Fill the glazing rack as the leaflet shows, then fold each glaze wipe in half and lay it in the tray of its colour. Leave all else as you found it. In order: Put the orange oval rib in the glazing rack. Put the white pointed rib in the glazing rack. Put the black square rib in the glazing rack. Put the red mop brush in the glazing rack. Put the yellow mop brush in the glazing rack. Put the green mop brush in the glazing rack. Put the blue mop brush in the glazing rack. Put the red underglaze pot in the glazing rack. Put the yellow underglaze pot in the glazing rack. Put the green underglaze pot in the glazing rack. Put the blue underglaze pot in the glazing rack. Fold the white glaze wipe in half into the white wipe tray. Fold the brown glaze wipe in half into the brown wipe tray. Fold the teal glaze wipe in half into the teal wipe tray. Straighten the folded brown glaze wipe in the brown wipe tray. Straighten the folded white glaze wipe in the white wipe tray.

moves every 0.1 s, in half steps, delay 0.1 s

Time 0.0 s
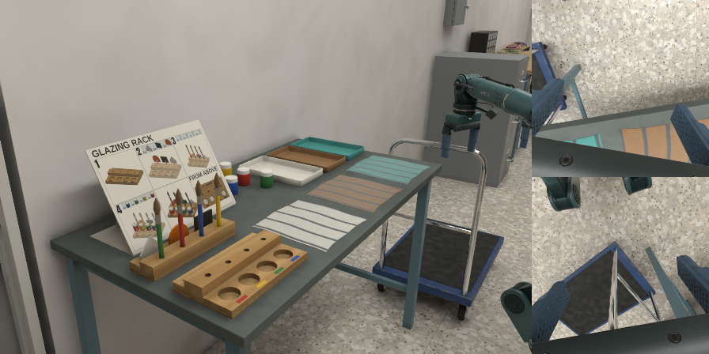C521 R736618639500600499413500452110e788584690 L650611595500600501413500451110e671565524

hold
R500496500 L500496500
R500488500e500488500 L500488500e500488500
R500476500e500474500 L500476500e500474500
R500464500e500462500 L500464500e500462500
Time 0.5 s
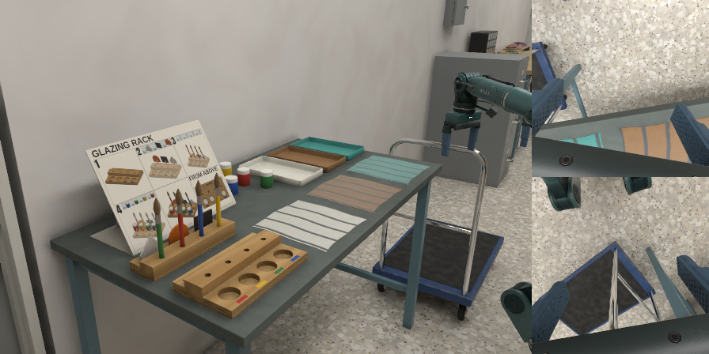C521 R736616639500600499413500452110e788583690 L650610595500600501413500451110e671564524

R500454500e500456500 L500454500e500458500
R500446500e500452498 L500446500e500454500
R500448500e500452498 L500448500e500454500
R500454500e500456500 L500456500e500456500
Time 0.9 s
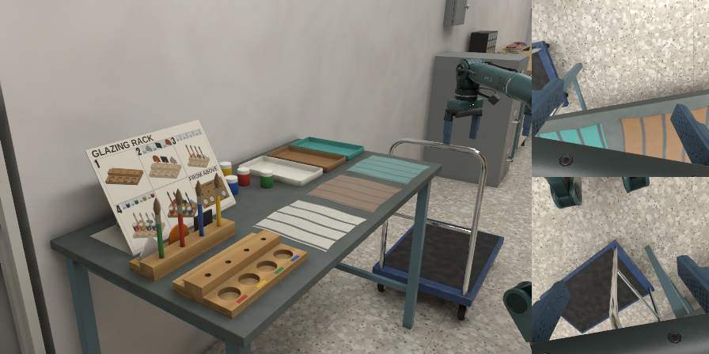C521 R736606639500600499413499452110e788574689 L650599595500600501413500451110e671556524

R500458500e500456500 L500458500e500456500
R500458500e500456500 L500456500e500456500
R500458500e500458500 L500456500e500456500
R500456500e500456500 L500456500e500456500
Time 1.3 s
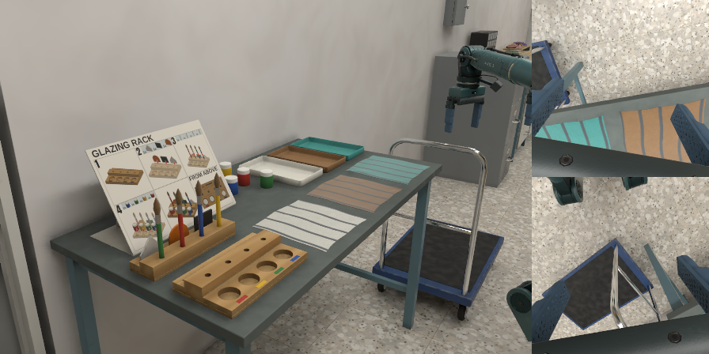C521 R736596639500600499413500452110e788562689 L650589595500600500413500451110e671544524

R500456500e500456500 L500458500e500456500
R500456500e500456500 L500456500e500456500
R500454500e500456500 L500454500e500456500
R500456500e500456500 L500456500e500456500
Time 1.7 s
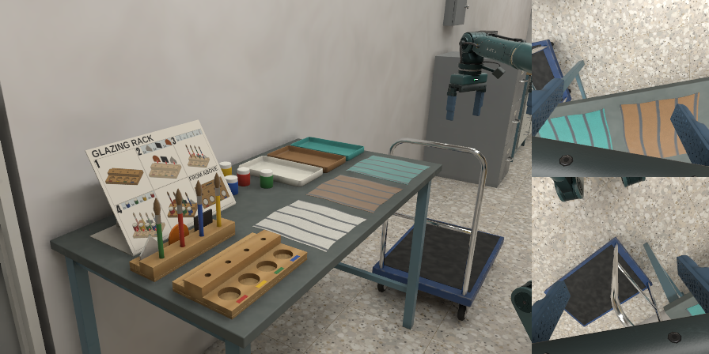C521 R736588639500600499413499452110e788555689 L650581595500600501413500451110e671537524

R500458500e500456500 L500458500e500456500
R500458500e500456500 L500458500e500456500
R500462500e500460502 L500462500e500458500
R500472500e500466502 L500472500e498462498
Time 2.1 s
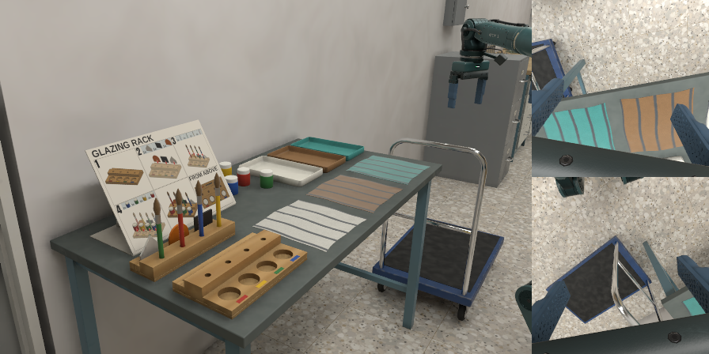C521 R736579639500600499413500452110e788546689 L650572595500600501413500451110e671528524

R500484500 L500484500e498478498
Le500492500
R500500500
hold
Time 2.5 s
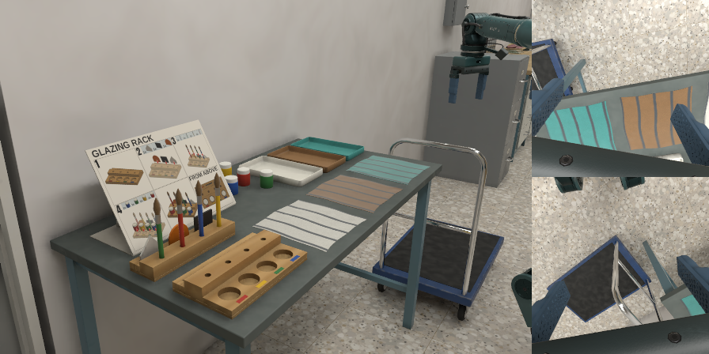C521 R736576639500600499412500452110e788541690 L650569595500600501413500451110e671523523

hold
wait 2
B500501500
B501503501
B501505502
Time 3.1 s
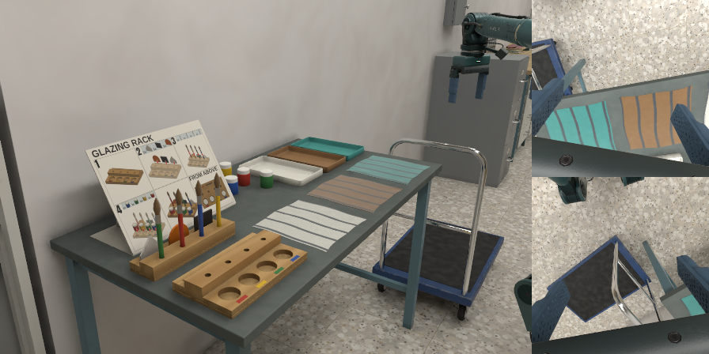C521 R735576639500600499413499452110e788541690 L650569595500600501413500451110e671523523

B502507502
B502509502
B502510502
B502512503
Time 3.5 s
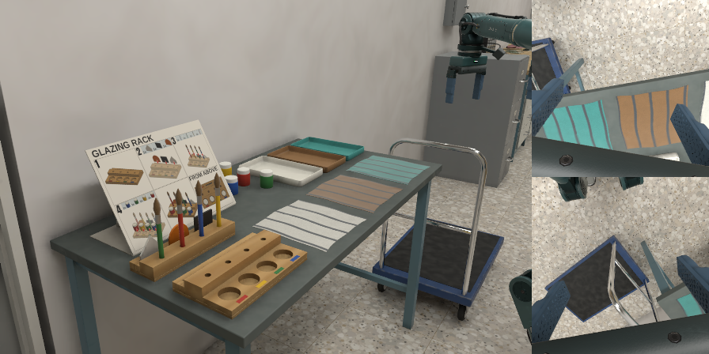C521 R732576638500600499413499451110e784541689 L647569593500600500413500451110e668523522

L500500500 B503513504
B504515504
B504516504
B504518505
